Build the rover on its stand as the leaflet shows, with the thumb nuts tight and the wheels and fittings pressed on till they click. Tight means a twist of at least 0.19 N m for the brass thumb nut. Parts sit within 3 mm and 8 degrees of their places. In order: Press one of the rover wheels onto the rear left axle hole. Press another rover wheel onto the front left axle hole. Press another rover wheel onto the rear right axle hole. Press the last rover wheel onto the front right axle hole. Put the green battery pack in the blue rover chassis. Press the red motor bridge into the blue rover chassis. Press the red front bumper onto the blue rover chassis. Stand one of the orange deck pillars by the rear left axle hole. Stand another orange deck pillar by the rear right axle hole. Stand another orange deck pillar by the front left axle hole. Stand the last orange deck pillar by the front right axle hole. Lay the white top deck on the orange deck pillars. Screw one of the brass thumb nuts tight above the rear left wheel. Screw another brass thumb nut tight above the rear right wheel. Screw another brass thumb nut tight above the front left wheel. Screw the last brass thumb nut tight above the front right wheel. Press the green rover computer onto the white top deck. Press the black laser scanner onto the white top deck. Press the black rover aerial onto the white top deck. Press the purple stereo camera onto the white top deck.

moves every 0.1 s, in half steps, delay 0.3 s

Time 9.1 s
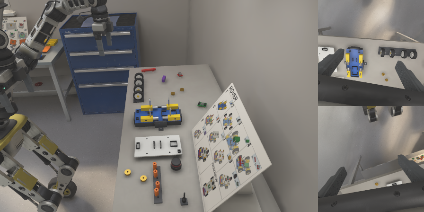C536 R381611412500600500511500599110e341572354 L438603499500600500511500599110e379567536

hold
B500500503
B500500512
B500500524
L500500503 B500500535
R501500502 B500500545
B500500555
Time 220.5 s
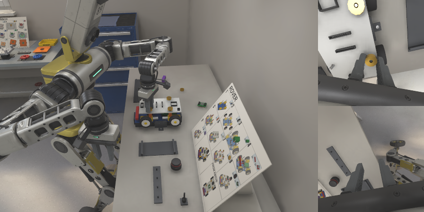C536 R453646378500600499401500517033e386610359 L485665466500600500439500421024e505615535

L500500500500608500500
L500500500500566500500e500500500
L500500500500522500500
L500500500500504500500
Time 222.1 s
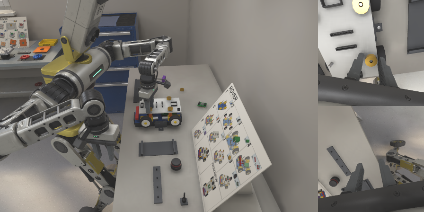C536 R453646378500600499401500517033e386610359 L486665466500600500486500401031e505614536

L500500500500384500500e498486501
L500500500500382500500
L500500500500382500500
L500500500500384500500
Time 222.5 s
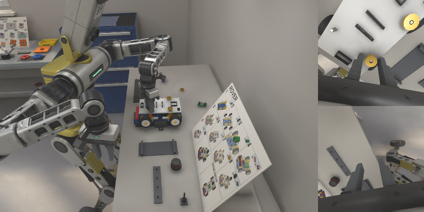C536 R453646378500600499401500517033e386610359 L486665466500600500568500427031e504611536

L500500500500384500500e497484500
L500500500500384500500
L500500500500384500500
L500500500500384500500
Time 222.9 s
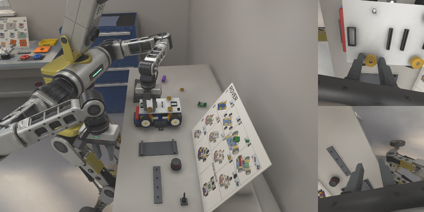C536 R453646378500600499401500517033e386610359 L486665466500600500600500497031e504610536

L500500500500384500500e497486500
L500500500500384500500
L500500500500384500500
L500500500500384500500e495480497
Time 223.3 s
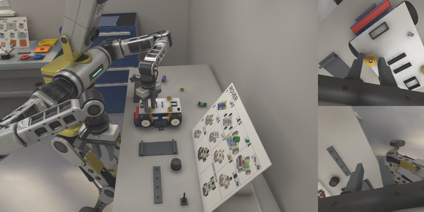C536 R453646378500600499401500517033e386610359 L486665466500600500556500583031e503606536

L500500500500384500500
L500498500500384500500
L500500500500384500500
L500500500500400500469e493480498
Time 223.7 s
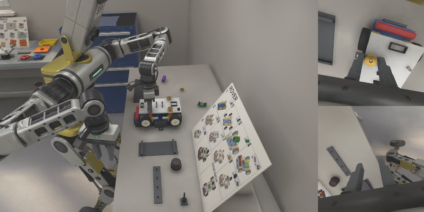C536 R453646378500600499401500517033e386610359 L486665466500600500481500598031e503603536

L500500500500482500500
L500500500500570500500
L500500500500610500500
L500500500500616500500e506518501
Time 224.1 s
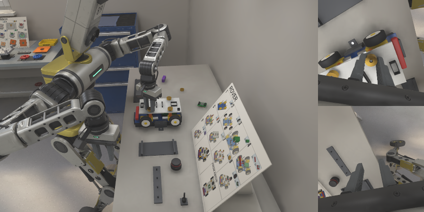C536 R453646378500600499401500517033e386610359 L486665466500600500424500565024e502599535

L500500500500616500500
L500500500500618500500e503512500
L498500501498618501500
L498500501498616501500
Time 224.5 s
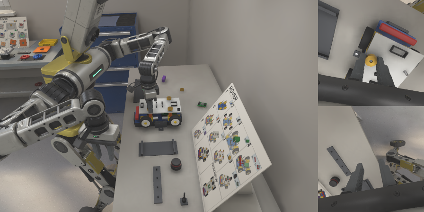C536 R453646378500600499401500517033e386610359 L486665466500600500499500600023e503604535

L498500501500616500500
L498500501500616500500e502510499
L500500503500616500500
L500500503501616502500
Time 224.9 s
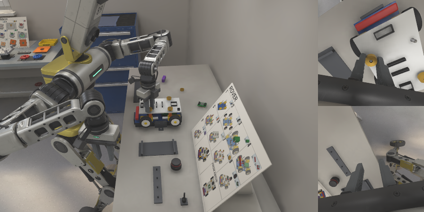C536 R453646377500600499401500517033e386610359 L486665466500600500578500563023e504607536

L501500502501616502500e502510499
L501500502500618500500
L501500502500618500500
L501500502500616500500
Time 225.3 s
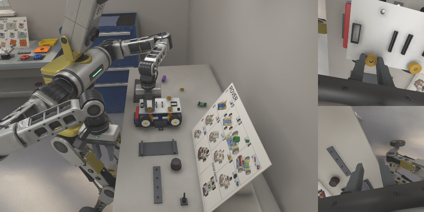C536 R453646377500600499401500517033e386610359 L486665466500600500598500479023e504610536

L501500502500616500500e501506502
L501500502500616500500
L501500502500616500500
L501500502500616500500e501508502
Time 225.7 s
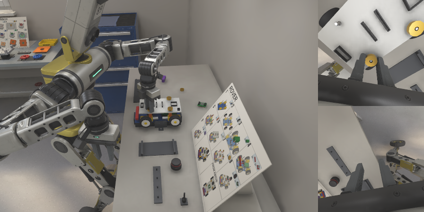C536 R453646378500600499401500517033e386610359 L485665466500600500544500410023e504612536

L501500502500616500500
L501500502500616500500
L503500500500616500500e500502500
L502500499500618500500
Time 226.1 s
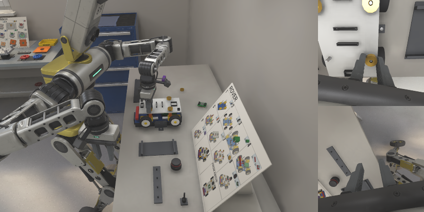C536 R453646378500600499401500517033e386610359 L485665466500600500458500409023e505614535

L502500499500618500500
L500500500498600501510
L500500500498516501508
L500500500500428500500e499488498
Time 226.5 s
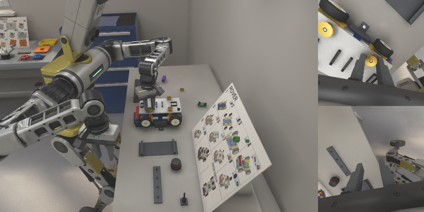C536 R453646378500600499401500517033e386610359 L486665466500600501403500477023e505616535

L500500500502390499500
L500500500500384500500
L500502500500384500500
L500500500500384500500e499490498
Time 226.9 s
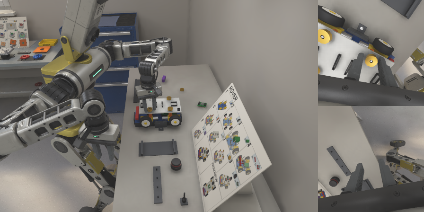C536 R453646378500600499401500517033e386610359 L486665466500600500414500449031e505615535

L500500500500384500500
L500500500500384500500
L500500500500384500500e497486497
L500500500502384499500
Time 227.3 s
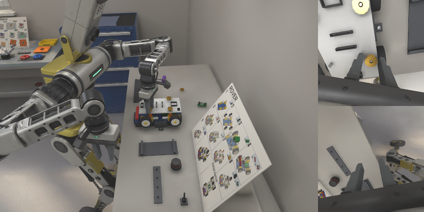C536 R453646378500600499401500517033e386610359 L486665466500600500486500401031e505614536

L500500500500384500500
L500498500500384500500
L500500500500384500500e498486501
L500500500500384500500
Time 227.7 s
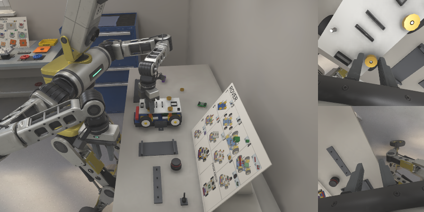C536 R453646378500600499401500517033e386610359 L486665466500600500568500427031e504612536

L500500500500382500500
L500500500500382500500
L500500500500384500500e497484500
L500500500500384500500
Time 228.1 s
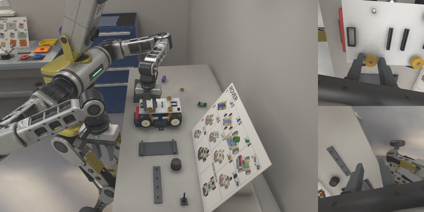C536 R453646378500600499401500517033e386610359 L486665466500600500600500508031e504609536

L500500500500384500500
L500500500500384500500e497486500
L500500500500384500500
L500500500500384500500
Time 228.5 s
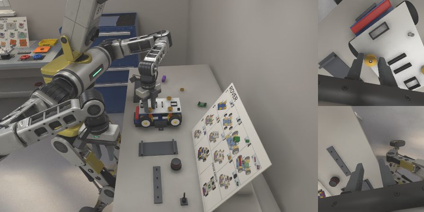C536 R453646378500600499401500517033e386610359 L486665466500600500556500583031e503606536

L500500500500384500500e494478499
L500498500500384500500
L500498500500384500500
L500500500500392500500
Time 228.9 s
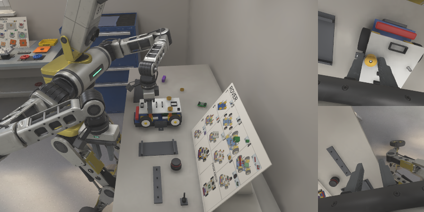C536 R453646378500600499401500517033e386610359 L486666466500600500470500596031e503602535

L500502500500432500500
hold
hold
hold
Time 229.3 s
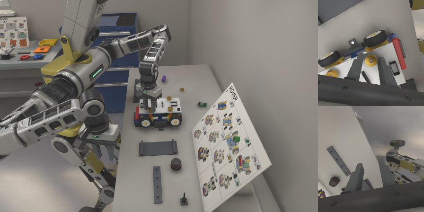C536 R453646378500600499401500517033e386610359 L486665466500600500414500551031e502600535

L500500500500550500469
L500500500500600500500e503510500
L500500500500614500500
L500500500500616500500
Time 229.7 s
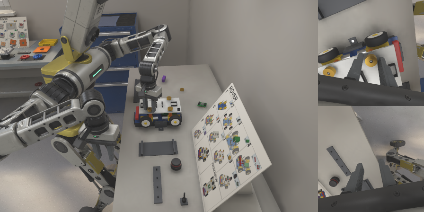C536 R453646378500600499401500517033e386610359 L486665466500600500422500563030e502601535

L500500500500616500500
L500500500500616500500e503512500
L500500500498616501500
L500500500501616502500
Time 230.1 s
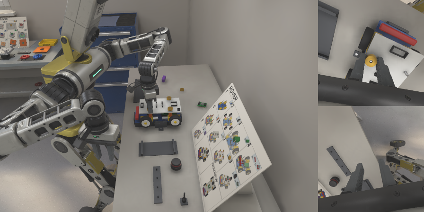C536 R453646378500600499401500517033e386610359 L486665466500600500499500600024e503604535

L500500500500618500500e503512500
L500500500500618500500
L501500502500616500500
L501500502500616500500
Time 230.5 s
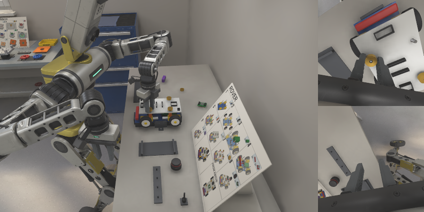C536 R453646378500600499401500517033e386610359 L486665466500600500578500563024e504607536

L501500502500616500500e501510502
L501500502501616502500
L501500502501616502500
L501500502500616500500e501508502
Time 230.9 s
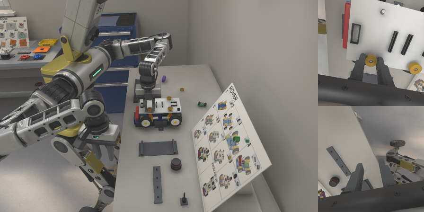C536 R453646378500600499401500517033e386610359 L486666466500600500598500479024e504610536

L501500502500616500500
L501500502500616500500
L501500502500616500500e500504500
L501500502500618500500
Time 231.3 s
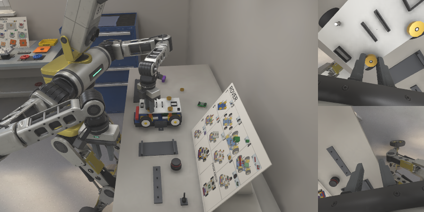C536 R453646377500600499401500517033e386610359 L486666466500600500545500410024e504613536

L500500500500618500500
L500500500500616500500
L500500500500616500500e501506502
L501500502500616500500
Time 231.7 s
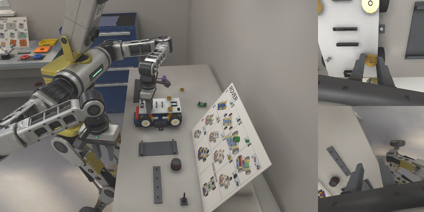C536 R453646378500600499401500517033e386610359 L486666466500600500458500409024e505615535

L500500500500616500500
L500500500500600500510e500502500
L500500500500520500507
L500500500500436500500
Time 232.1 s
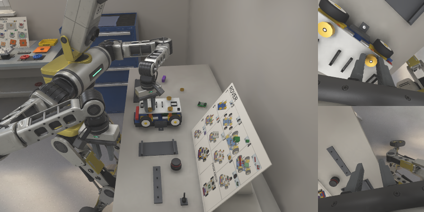C536 R453646378500600499401500517033e386610359 L486666466500600500403500476024e505617535

L500500500500398500500
L500500500500390500500e500490503
L500500500500390500500
L500500500500390500500
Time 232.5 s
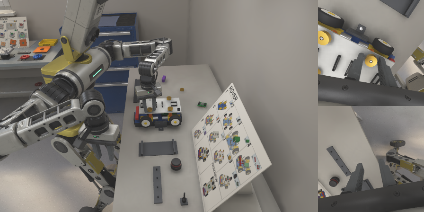C536 R453646378500600499401500517033e386610359 L486666466500600500412500452031e505616535

L500500500500390500500
L500500500500390500500e500490503
L500500500500390500500
L500500500500390500500
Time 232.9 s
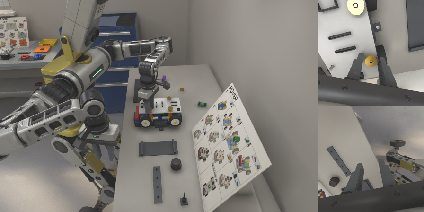C536 R453646378500600499401500517033e386610359 L486666466500600500478500402031e505615535

L500502500500390500500e498488501
L500500500500390500500
L500498500500390500500
L500500500500390500500
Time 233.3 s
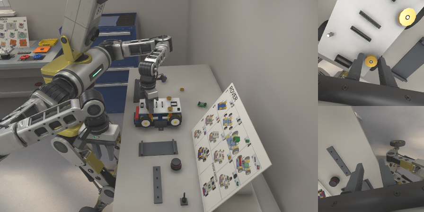C536 R453646378500600499401500517033e386610359 L486666466500600500558500419031e504612536

L500500500500390500500e497486497
L500500500500390500500
L500500500500390500500
L500500500501390502500
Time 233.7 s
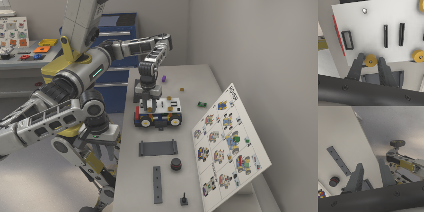C536 R453646378500600499401500517033e386610359 L486666466500600500600500490031e504610536

L500500500500392500500e497484500
L500500500500392500500
L500500500500390500500
L500500500500390500500
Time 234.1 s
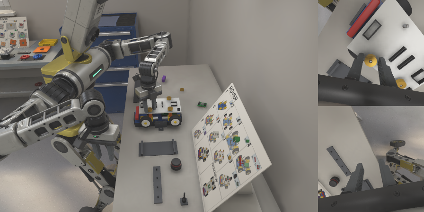C536 R453646378500600499401500517033e386610359 L486666466500600500574500568031e504607536

L500500500500390500500e496482498
L500500500500390500500
L500500500500390500500
L500500500500406500469
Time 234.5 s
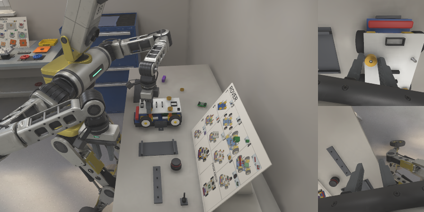C536 R453646378500600499401500517033e386610359 L486666466500600500498500600031e503604536

L500500500500484500500
L500500500500566500500e501504502
L500500500500602500500
L500500500500610500500
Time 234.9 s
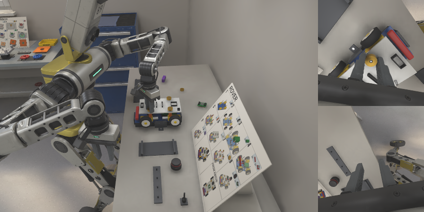C536 R453646378500600499401500517033e386610359 L486666466500600500443500582024e503603536

L498500501500610500500
L498500501500608500500e503510503
L498500501500608500500
L498500501500610500500
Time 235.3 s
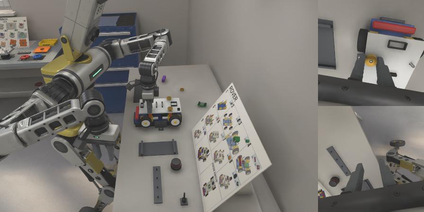C536 R453646378500600499401500517033e386610359 L486666466500600500525500597024e503606535

L498500501501610502500e502510499
L500500503501608502500
L500500503501608502500
L500500503500610500500
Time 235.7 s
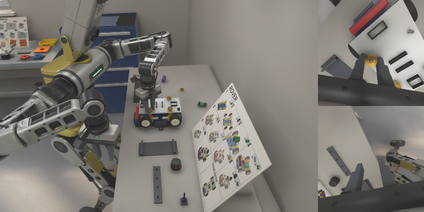C536 R453646378500600499401500517033e386610359 L486666466500600500589500546024e504608535

L500500503500610500500e501508502
L501500502501608502500
L501500502501608502500
L501500502500610500500e500504500
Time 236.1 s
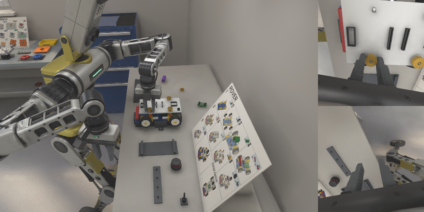C536 R453646377500600499401500517033e386610359 L486666466500600500593500464024e504611536

L501500502500610500500
L501500502500608500500
L501500502500608500500
L500500500500610500500e501506502
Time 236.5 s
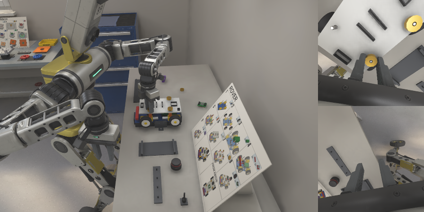C536 R453646378500600499401500517033e386610359 L486666466500600500536500407024e504613536

L500500500500610500500
L498502501500604500500
L498502501500566500500
hold
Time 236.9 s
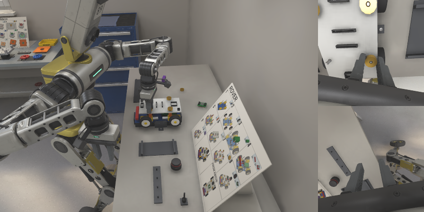C536 R453646378500600499401500517033e386610359 L486666466500600500456500410025e505615535

hold
hold
L500500500500546500500
L500500500500590500500e500500500
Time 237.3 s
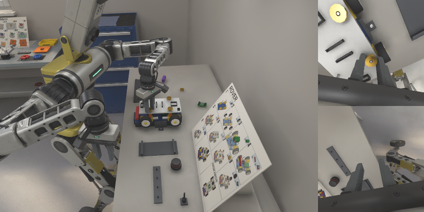C536 R453646378500600499401500517033e386610359 L486666466500600500433500426024e505616535

L500500500500602500500
L500500500500596500500
L500500500500560500500
L500500500500522500500
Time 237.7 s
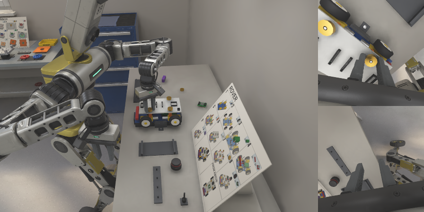C536 R453646378500600499401500517033e386610359 L486666466500600500405500470024e505616535

hold
hold
L500500500500500500510
L500500500500500500509
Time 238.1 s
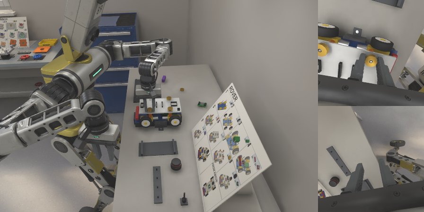C536 R453646378500600499401500517033e386610359 L486666466500600500400500496024e505617535

hold
hold
L500496500
L500472500
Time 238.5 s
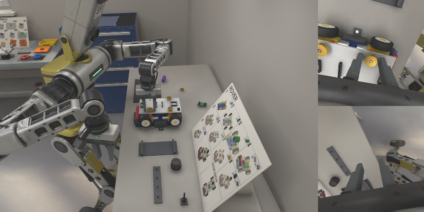C536 R453646378500600499401500517033e386610359 L486666466500600500400500496034e505617535

L504446505500496500500
L515446524500476500500
L527462545501454502500e498478551
L535486559501442502500e495486563
L539504564500436500506e492498576
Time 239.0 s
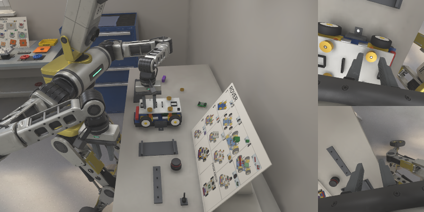C536 R453646377500600499401500517033e386610359 L486658467500600500400500492033e504613537

L539510567500434500500
L539510567500434500500
L539512567500434500500
L539514567500434500500
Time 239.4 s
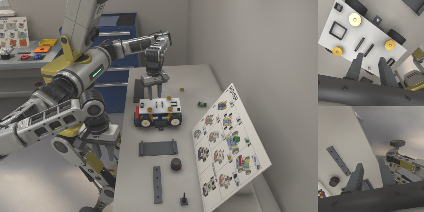C536 R453646378500600499401500517033e386610359 L494656480500600500414500449039e503612553

L539516567503436500500
L540518565503434500500e474502557
L540522565500434500500
L539526567500434500500
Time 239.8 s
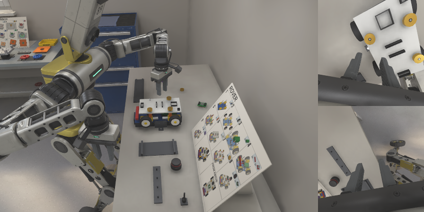C536 R453646378500600499401500517033e386610359 L503659495499600499450499413039e498614569

L539532567502434499500
L540534565502436499500
L540536565500436500500
L539536567500434500500
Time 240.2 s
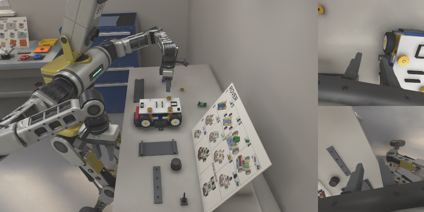C536 R453646378500600499401500517033e386610359 L510663508499600499493499400039e493616578

L539536567502434499500
L539536567502434499500
L540538565500434500500
L539536564500436500500
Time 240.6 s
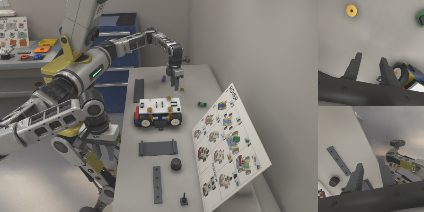C536 R453646378500600499401500517033e386610359 L520672525500600499549500413039e484620589

L531530554500448500500e487500513
L523522541502460499500
L512510521502478499500
hold
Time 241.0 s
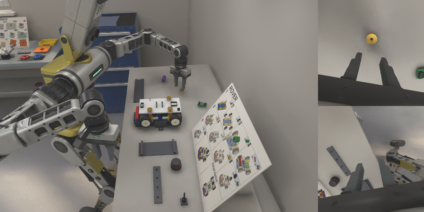C536 R453646378500600499401500517033e386610359 L528680540499600499585500447039e480622593

L500500500500500500500
hold
hold
hold
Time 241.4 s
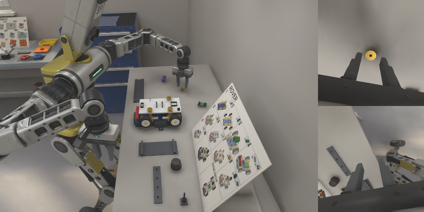C536 R453646378500600499401500517033e386610359 L531682544500600500591500459039e479622594

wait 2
L500508500
L500514500
L501516502
L501516502
L500516500
L500514500
